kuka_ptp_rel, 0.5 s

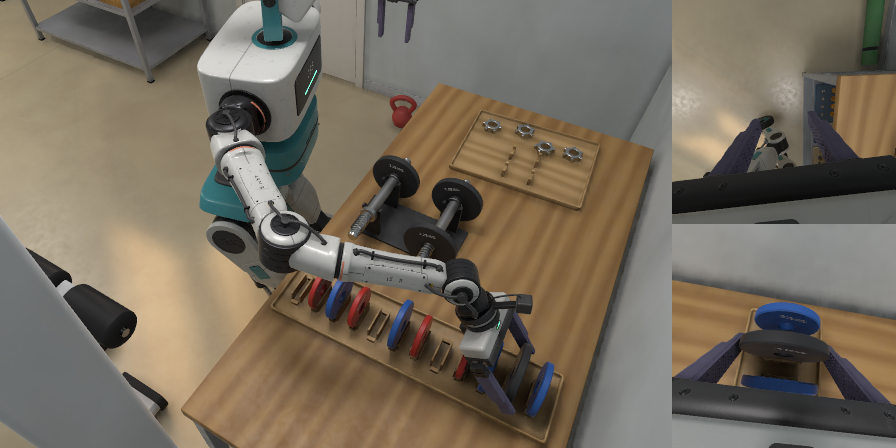R joints 92 55 -100 62 79 -51 27, 684 -510 62, 56 -15 -82, -25 -97 0, 123. L joints 108 102 -82 119 -81 114 -82, 269 481 158, 0 0 -100, 98 -17 0, 75. Torso joints 330. Base. Camera 470 -989 988, -17 63 -76, 97 25 -1

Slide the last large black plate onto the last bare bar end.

R: PTP_REL {A1 4.27, A2 0.24, A3 0.85, A4 0.33, A5 0.87, A6 -4.78, A7 -1.45}
R: GRIP(112.3)
L: PTP_REL {A1 -0.32, A2 0.61, A3 -0.55, A4 0.32, A5 -0.42, A6 -0.84, A7 -0.42}
SET_torso({t1 4.5})
